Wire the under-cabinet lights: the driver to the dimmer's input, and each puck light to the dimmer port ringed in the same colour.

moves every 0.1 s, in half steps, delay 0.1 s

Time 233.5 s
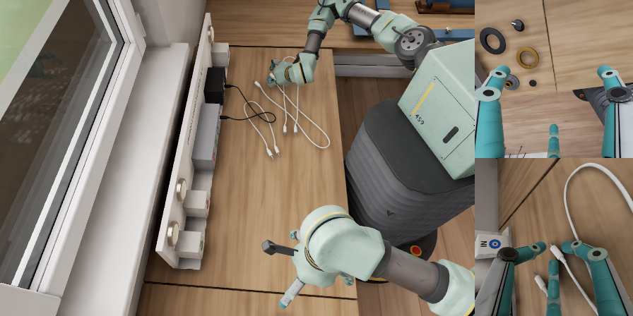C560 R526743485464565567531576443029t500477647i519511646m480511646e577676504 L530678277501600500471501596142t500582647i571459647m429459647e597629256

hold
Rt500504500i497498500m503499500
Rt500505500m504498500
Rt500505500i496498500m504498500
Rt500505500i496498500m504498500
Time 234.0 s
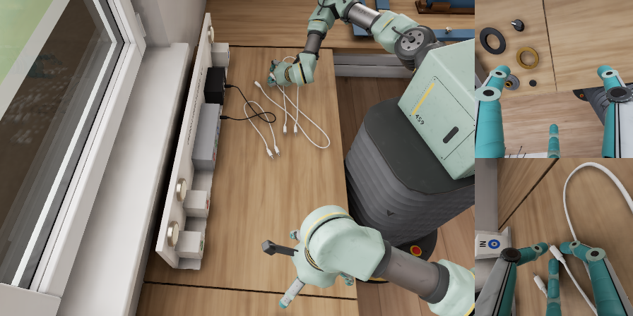C560 R526743485464565567531576443021t500482647i517509646m483509646e577676504 L530678277501600500471501596142t500582647i571459647m429459647e597629256

Rt500505500i496498500m504498500
Rt500505500i496498500m504498500
Rt500505500i496498500m504498500
Rt500505500i496498500m504498500
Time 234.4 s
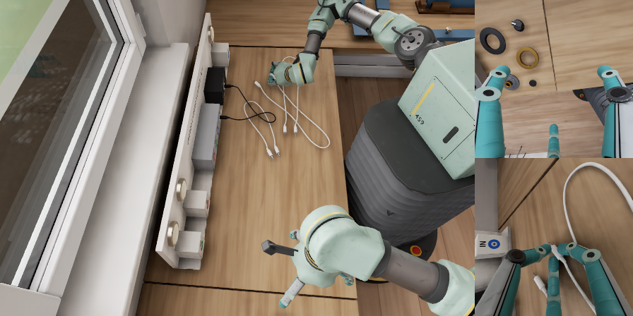C560 R526743485464565567531576443012t500487647i513507646m487507647e577676504 L530678277501600500471501596142t500582647i571459647m429459647e597629256

Rt500505500i496498500m505498500
Rt500505500i500501500m500501500
Rt500501500i497499499m503499499
Rt500503498i493497496m507497496
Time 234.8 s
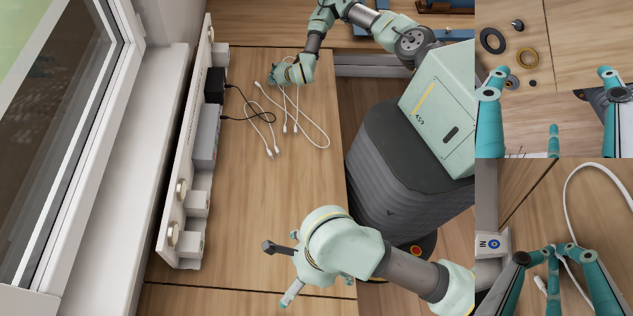C560 R526743485464565567531576443006t500493647i512506647m488506647e577676504 L530678277501600500471501596142t500582647i571459647m429459647e597629256

Rt500503497i491496495m509496495
Ri492496496
Rm508497496
hold
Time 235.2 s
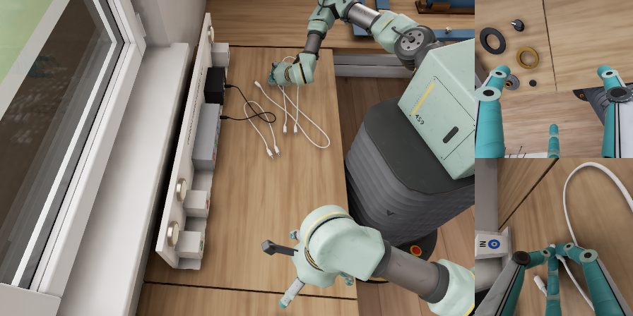C560 R526743485464565567531576443003t500495645i511504646m489504646e577676504 L530678277501600500471501596142t500582647i571459647m429459647e597629256

hold
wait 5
Rt500498500i502501500m498501500
hold
Rt500498500
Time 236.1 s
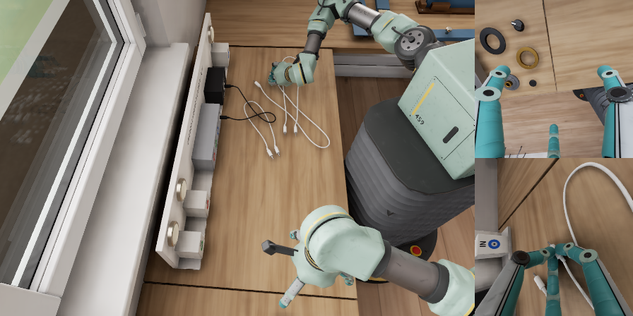C560 R526743485464565567531576443004t500494645i512504646m489505646e577676504 L530678277501600500471501596142t500582647i571459647m429459647e597629256

Rt500498500i502501500m498501500
Rt500497500i502501500m498501500
Ri501502500m499502500
Rt500497500i501502500m499502500
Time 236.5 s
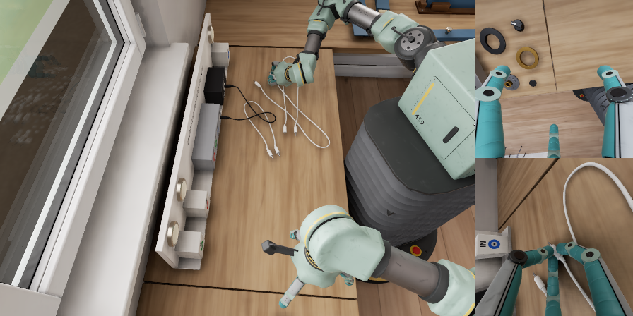C560 R526743485464565567531576443009t500491645i514506646m487506646e577676504 L530678277501600500471501596142t500582647i571459647m429459647e597629256

Ri501503500m499502500
Rt500497500i502502500m498502500
Ri502502501
Rt500497500m498502501
Rt500497500
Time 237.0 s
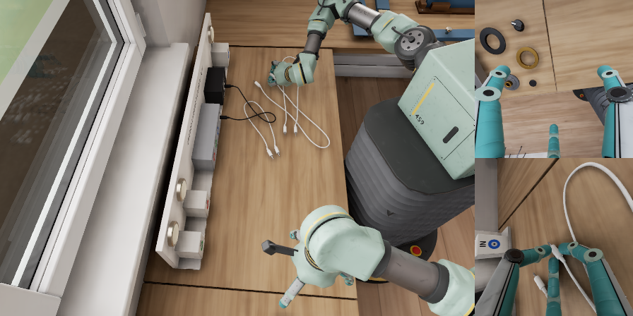C560 R526743485464565567531576443017t500486645i516509647m485509646e577676504 L530678277501600500471501596142t500582647i571459647m429459647e597629256

Rt500497500i501501500
Rt500496501
Rt500496501
R502500500t500496501
Rt500496501
R502502500t500496500
R502504500t500496500m499501500e492500496
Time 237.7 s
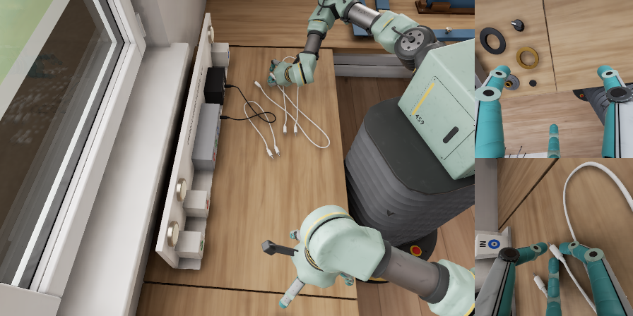C560 R526743485464565567531576443023t500478646i516509646m484509647e577676504 L530678277501600500471500596142t500582647i571459647m429459647e597629256

Rt500496500
R502502500t500497501i501502501m499503500
Ri501504501m499504500
Ri502505501m499505501
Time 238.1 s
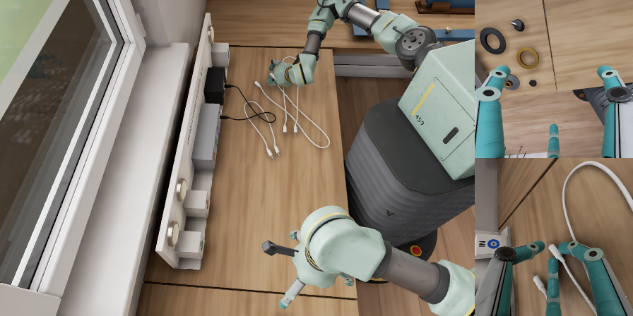C560 R526743485464565567531576443025t500474647i516508646m484508646e577675504 L530678277501600500471500596142t500582647i571459647m429459647e597629256

hold
hold
Ri497502500m503501500
Rm502501500
hold
hold
Ri499502501m500502501
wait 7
Ri492497500m507497500
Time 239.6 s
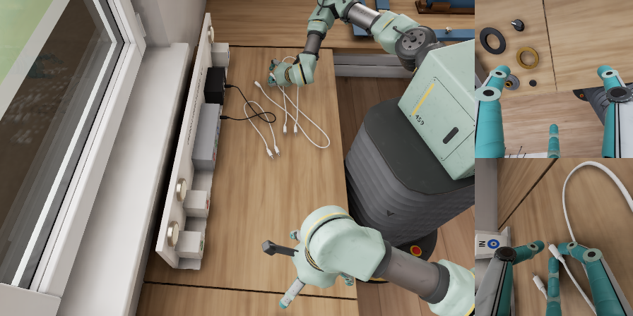C560 R526743485464565567531576443023t500474647i515507646m486508646e577675504 L530678277501600500471500596142t500582647i571459647m429459647e597629256

hold
Ri494498500m506497500
Ri496501500m504501500
Ri496502500
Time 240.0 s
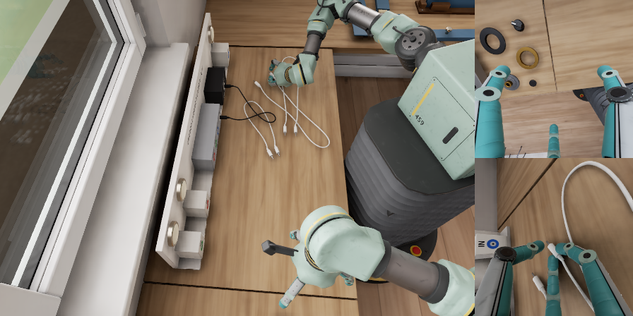C560 R526744485464565567531576443018t500474647i512505648m488505647e577675504 L530678277501600500471500596142t500582647i571459647m429459647e597629256

hold
hold
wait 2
R502496500
R502492500
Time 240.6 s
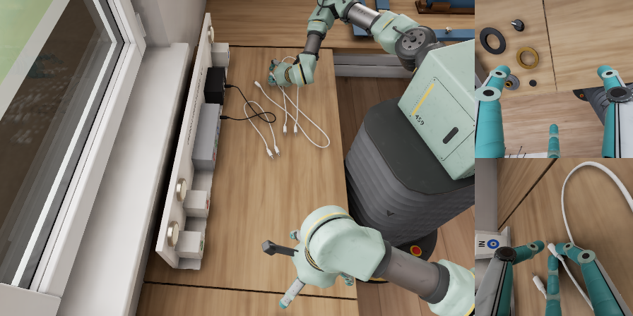C560 R526744485464565567531576443018t500474647i512505649m488505648e577675504 L530678277501600500471500596142t500582647i571459647m429459647e597629256

R502486500
R502478502
R502466500
R500458500
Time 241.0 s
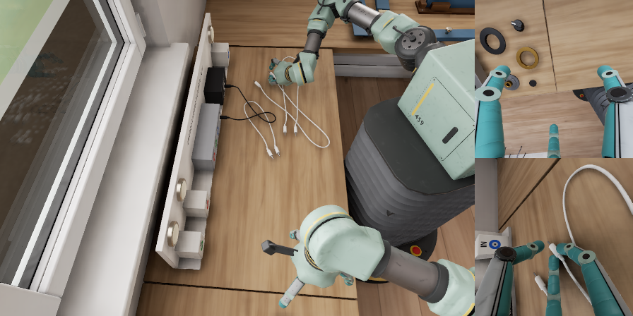C560 R526742486464565567531576443019t500474647i512507649m488507648e577675504 L530678277501600500471501596142t500582647i571459647m429459647e597629256

R500464498
hold
hold
R502494500
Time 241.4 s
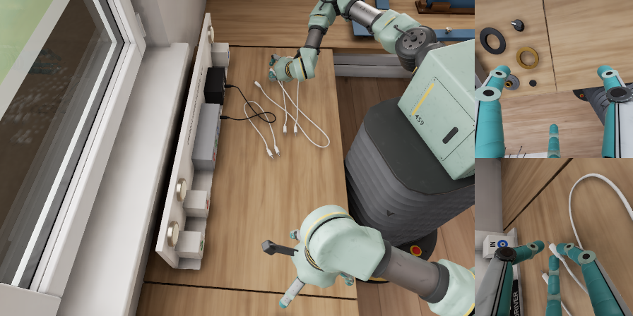C560 R526737485464565567531576443019t500474647i512507649m488507648e578673505 L530678277501600500471501596142t500582647i571459647m429459647e597629256

hold
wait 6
Rt500484500
Rt500476503
Rt500476502
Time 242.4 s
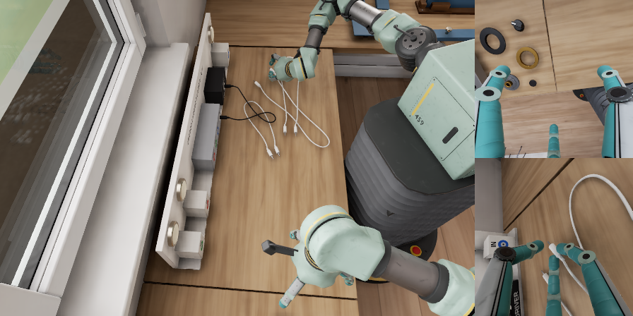C560 R526737486464565567531576443022t500470647i512507649m488507648e578673505 L530678277501600500471501596142t500582647i571459647m429459647e597629256

Rt500476499
Rt500478498
Rt500483498
Rt500490499
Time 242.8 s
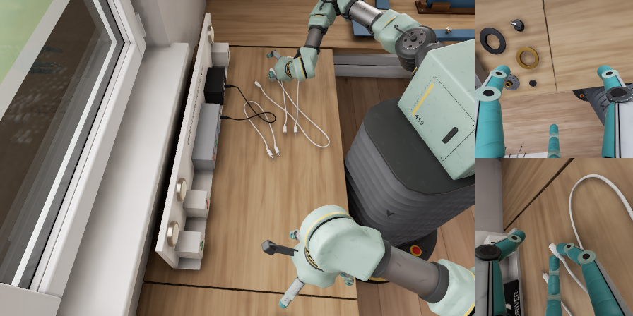C560 R526737486464565567531576443044t500437648i512507649m488507648e578673505 L530678277501600500471501596142t500582647i571459647m429459647e597629256

Rt500496499
hold
hold
R500492502500496502500
R496488504500490502500
